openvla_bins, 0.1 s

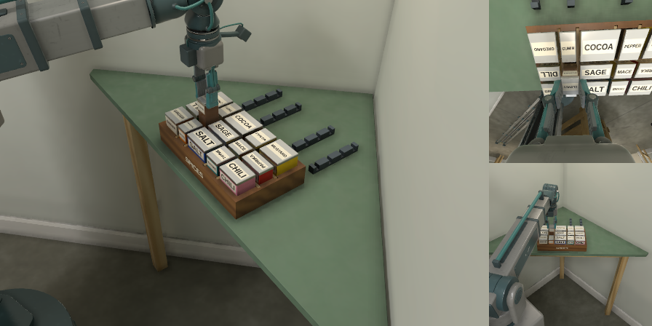R -80 -142 1023, 0 75 66, 58 54 -61, 29. Camera 711, 0 -75 -66

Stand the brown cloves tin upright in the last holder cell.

128 128 128 128 128 128 0
